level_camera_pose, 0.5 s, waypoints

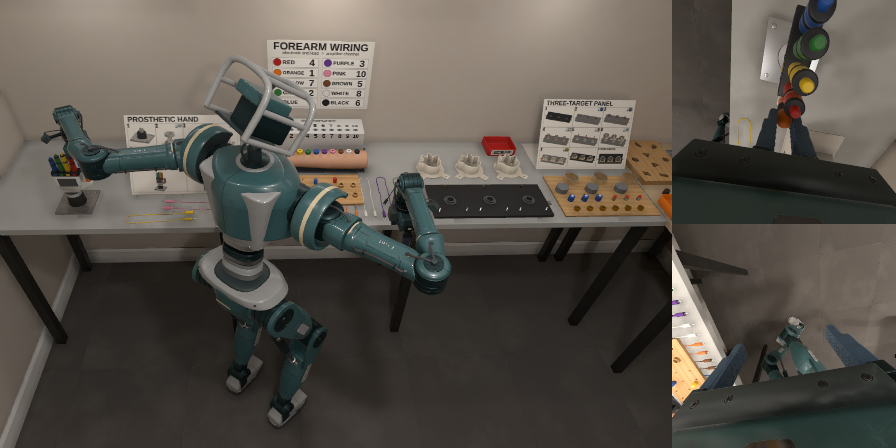R 266 1098 1065, 0 100 0, 15 0 -99, 110. L -820 1147 1382, 0 100 -1, -8 1 100, 18. Base. Camera 2120, 4 71 71, 100 -6 0
R566774516500600500515500401110 L295787596500600499492501600018 B500500500

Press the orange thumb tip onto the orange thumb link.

R567774516 L295788596500600499492501600000
